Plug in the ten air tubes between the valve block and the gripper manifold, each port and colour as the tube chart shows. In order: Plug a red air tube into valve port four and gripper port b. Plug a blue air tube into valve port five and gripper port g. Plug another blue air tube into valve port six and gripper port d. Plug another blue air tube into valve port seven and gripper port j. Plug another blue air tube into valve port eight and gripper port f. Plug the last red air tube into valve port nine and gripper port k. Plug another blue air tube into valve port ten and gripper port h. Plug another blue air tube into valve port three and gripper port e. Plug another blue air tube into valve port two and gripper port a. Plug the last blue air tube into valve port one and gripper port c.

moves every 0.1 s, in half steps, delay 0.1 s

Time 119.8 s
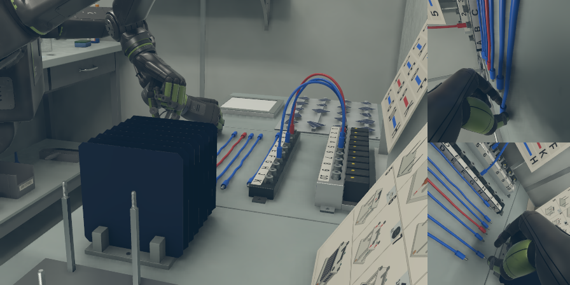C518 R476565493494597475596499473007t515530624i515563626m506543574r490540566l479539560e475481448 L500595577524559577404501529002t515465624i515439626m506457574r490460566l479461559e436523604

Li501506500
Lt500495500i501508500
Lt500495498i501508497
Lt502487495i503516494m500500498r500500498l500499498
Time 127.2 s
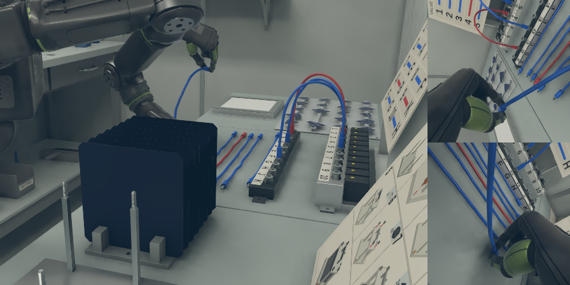C518 R475591496498596473599500490000t515535624i516555625m506543571r490540563l479539557e483504456 L496549564516583553404499529000t510462624i516442626m506455563r490457556l478459551e424498611

Rm500500497l501500498
Rm500500497r500500497l500500498
Rm500500497l500500498
Rm500500497r500501497l500500498
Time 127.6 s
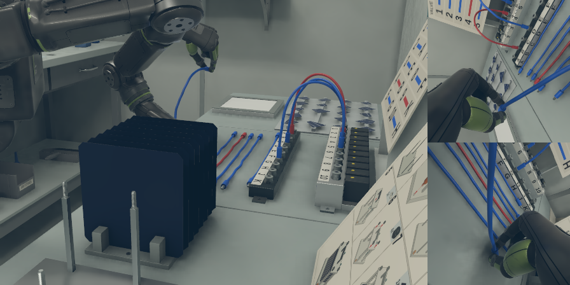C518 R475591496498596473599500490000t515535624i516555625m506544567r490540559l479540554e483504456 L496549564516583553404499529000t510462624i516442626m506455563r490457556l478459551e424498611

hold
Rm500500497r500501498l500501498
hold
R500494496504500500500 L502498492494500500500
R500486496510500498500m500501499r499501499l500501499 L505498482488498503500
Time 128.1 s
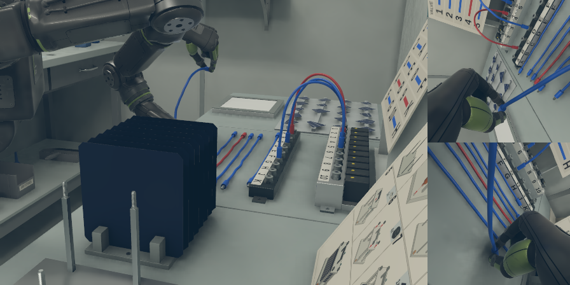C518 R476591496498597474599500490000t515535624i516555625m506544564r490541557l478541552e483504456 L496549564516584552404500529000t510462624i516442626m506455563r490457556l478459551e424498611

R500476496516502497500 L508498468480496503500
R502468492520504497500 L512498455472494503500e513500489
R511464483524504495500r500502499 L516500451468494506500
R521460475526504495500 L515500447466494506500
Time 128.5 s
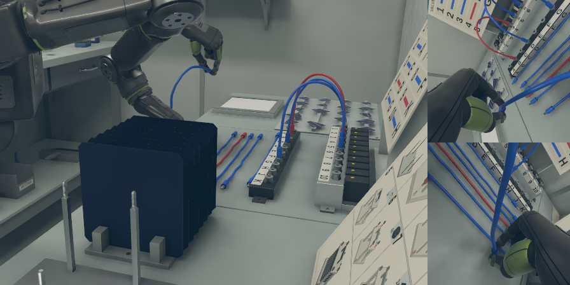C518 R477585495500599488599498487000t515535624i516555625m507545563r490542556l478541551e483500446 L499549555511593536403502525000t510462624i516442626m506455563r490457556l478459551e427498608

R528460469526506495500 L515502447464494504500
R534460464526506495500 L516502449464494504500
R536462464526504495500e475488395 L516502451464494506500
R536462462526504495500e467492396 L516500449464494506500
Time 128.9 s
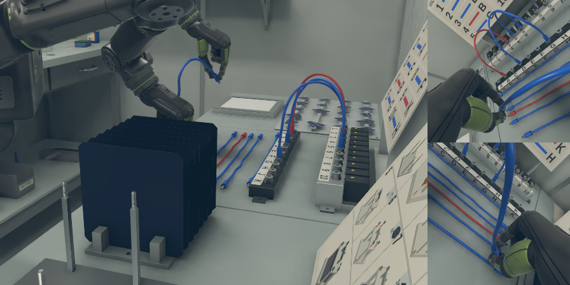C518 R485577489504600508599498483000t515535624i516555625m507545563r490543556l478541551e480497424 L503551543506599510402504520000t510462624i516442626m506455563r490457556l478459551e431503607

R536462462526504495500e461500396 L516502449466494504500
R538462464526506493500 L516502449466494504500
R536462464526506493500 L516504451464494506500
R538462464526504495500 L516504453464494506500
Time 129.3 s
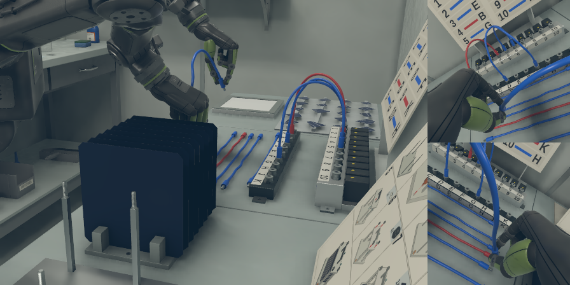C518 R494568481509595529598497479000t515535624i516555625m507545563r490543556l478541551e470498402 L507552529501598481401504513000t510462624i516442626m506455563r490457556l478459551e435508604

R538462464526504495500 L514504451464494504500
R536462464526506495500 L514504451466492504500
R536462466526506495500 L514504451466492506500e513524487
R536464466526504493500e443528447 L516504453464494506500
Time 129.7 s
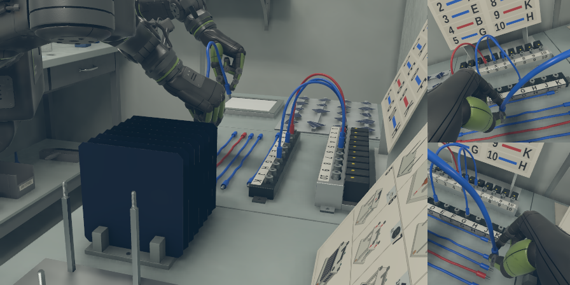C518 R503560474514587547597498475000t515535624i516555625m507545563r490543556l478541551e457505385 L510553517499590456400502507000t510462624i516442626m506455563r490457556l478459551e438515602

R534464468526504493500 L514504455466494504500
R533466470524504495500 L512504457468494504500
R525474477518504497500 L508506468476496503500
R515482485512502497500 L505502480484496501500
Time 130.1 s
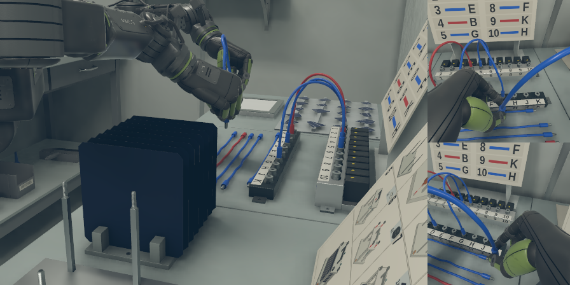C518 R510553468518578559596499472000t515535624i516555625m507545563r490543556l478541551e447510377 L513554508498579439400500503000t510462624i516442626m506455563r490457556l478459551e441521599

L502498492
R498496500
hold
hold
hold
